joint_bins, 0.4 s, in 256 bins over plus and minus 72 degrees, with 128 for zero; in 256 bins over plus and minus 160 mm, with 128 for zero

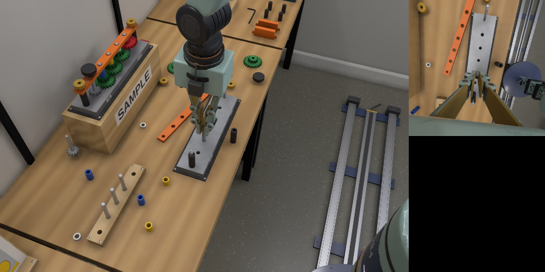R joints 17 38 125 0 17 73, 616 -179 86, 0 0 -100, -100 -1 0, 9. Torso joints 155. Camera 379 448 878, 22 -58 -78, -94 -35 0

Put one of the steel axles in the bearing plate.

128 128 128 128 128 128 32 128
